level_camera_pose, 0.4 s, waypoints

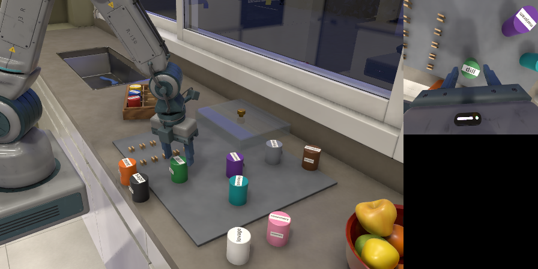R -59 485 804, 9 98 15, 85 0 -53, 59. Base. Camera 563, 0 46 89, 100 0 0
R485621451509598515585500447059 B500500500

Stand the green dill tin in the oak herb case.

R485625451510598515585500447059
